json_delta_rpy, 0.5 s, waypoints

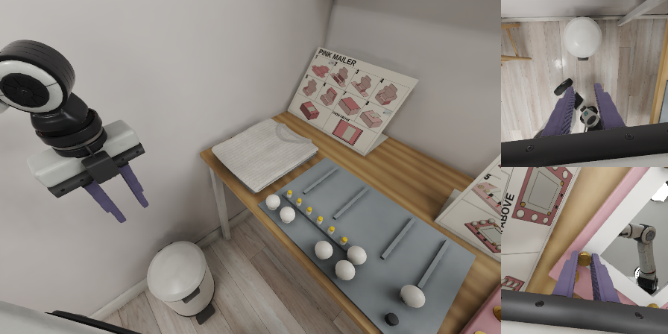R 389 -598 43, 0 0 -100, -96 27 0, 22. L 320 302 224, 0 0 -100, 86 -51 0, 36. Base. Camera 148 18 585, 67 16 -73, 23 -97 0

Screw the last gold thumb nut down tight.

{"right": {"position": {"x": 0.0, "y": 0.0, "z": 2.0}, "rotation": {"roll": 0.0, "pitch": 0.0, "yaw": -15.6}, "grip": 0.00}, "left": {"position": {"x": -0.2, "y": 0.2, "z": -0.1}, "rotation": {"roll": -0.1, "pitch": 0.0, "yaw": -0.4}}}
